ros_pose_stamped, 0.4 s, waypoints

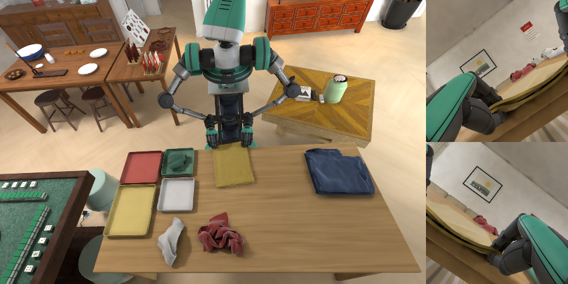R 403 -97 24, 78 13 -61, 60 11 79, 1, tips 15 32 125, 19 48 125, 4 48 126, -13 47 122, -28 49 110. L 401 78 20, 78 -13 -61, -60 11 -79, 2, tips 15 -32 124, 22 -48 125, 3 -49 126, -13 -47 122, -28 -49 109. Base. Camera 1206 -13 1108, -61 -8 -79, -1 100 -9
right_pose: {position: {x: 0.4034, y: -0.0969, z: 0.0243}, orientation: {x: 0.578, y: 0.688, z: 0.335, w: 0.284}}
right_gripper: {position: 0.0014}
right_thumb: {thumb_x: 0.0146, thumb_y: 0.0317, thumb_z: 0.1245}
right_index: {index_x: 0.0194, index_y: 0.0477, index_z: 0.1247}
right_middle: {middle_x: 0.0039, middle_y: 0.0484, middle_z: 0.1262}
right_ring: {ring_x: -0.0128, ring_y: 0.0469, ring_z: 0.1220}
right_little: {little_x: -0.0278, little_y: 0.0493, little_z: 0.1096}
left_pose: {position: {x: 0.4008, y: 0.0780, z: 0.0195}, orientation: {x: -0.577, y: 0.688, z: -0.336, w: 0.284}}
left_gripper: {position: 0.0019}
left_thumb: {thumb_x: 0.0151, thumb_y: -0.0317, thumb_z: 0.1238}
left_index: {index_x: 0.0221, index_y: -0.0483, index_z: 0.1250}
left_middle: {middle_x: 0.0030, middle_y: -0.0489, middle_z: 0.1260}
left_ring: {ring_x: -0.0128, ring_y: -0.0467, ring_z: 0.1218}
left_little: {little_x: -0.0276, little_y: -0.0488, little_z: 0.1095}
base: {forward: 0.0000, left: 0.0000, turn_left: 0.000}

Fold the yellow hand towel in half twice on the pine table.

right_gripper: {position: 0.0000}
right_thumb: {thumb_x: 0.0175, thumb_y: 0.0548, thumb_z: 0.1165}
right_index: {index_x: 0.0199, index_y: 0.0359, index_z: 0.1198}
right_middle: {middle_x: 0.0048, middle_y: 0.0409, middle_z: 0.1229}
right_ring: {ring_x: -0.0127, ring_y: 0.0472, ring_z: 0.1219}
right_little: {little_x: -0.0278, little_y: 0.0496, little_z: 0.1096}
left_pose: {position: {x: 0.4008, y: 0.0780, z: 0.0215}, orientation: {x: -0.577, y: 0.688, z: -0.336, w: 0.284}}
left_gripper: {position: 0.0000}
left_thumb: {thumb_x: 0.0173, thumb_y: -0.0533, thumb_z: 0.1162}
left_index: {index_x: 0.0193, index_y: -0.0351, index_z: 0.1187}
left_middle: {middle_x: 0.0045, middle_y: -0.0414, middle_z: 0.1219}
left_ring: {ring_x: -0.0127, ring_y: -0.0474, ring_z: 0.1216}
left_little: {little_x: -0.0275, little_y: -0.0492, little_z: 0.1095}
base: {forward: 0.0003, left: 0.0000, turn_left: 0.000}
